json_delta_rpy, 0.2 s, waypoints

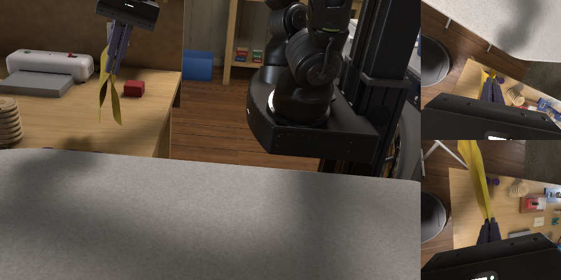R 541 108 251, 36 11 -93, 90 23 38, 2. L 488 317 251, 27 8 -96, 93 25 28, 2. Camera 274 1064 509, 0 -88 -48, -100 -5 7

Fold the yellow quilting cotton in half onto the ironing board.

{"right": {"position": {"x": 4.3, "y": 51.0, "z": 13.7}, "rotation": {"roll": 1.4, "pitch": -5.1, "yaw": 5.9}, "grip": 0.00}, "left": {"position": {"x": -19.1, "y": 44.1, "z": 13.8}, "rotation": {"roll": 0.9, "pitch": -3.0, "yaw": 6.5}, "grip": 0.00}}
